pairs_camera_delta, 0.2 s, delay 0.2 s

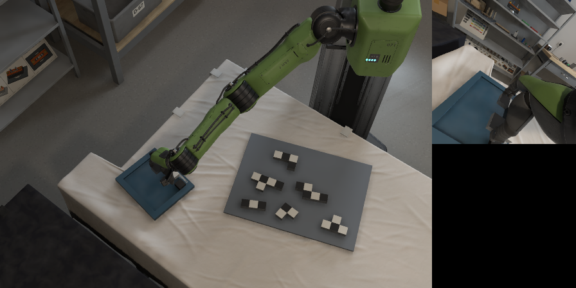R -178 95 1909, 0 52 86, -69 -62 38, 79, tips 16 2 125, 23 97 127, 6 94 126, -10 43 56. Base. Camera 1753, -1 -52 -86

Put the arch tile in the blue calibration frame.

position x=+0 y=+7 z=+13 grip=-15 thumb thumb_x=-1 thumb_y=+20 thumb_z=+0 index index_x=+0 index_y=-4 index_z=+1 middle middle_x=+0 middle_y=-15 middle_z=-1 ring ring_x=+0 ring_y=+0 ring_z=+0 | base forward=+0 left=+0 turn_left=+0.0
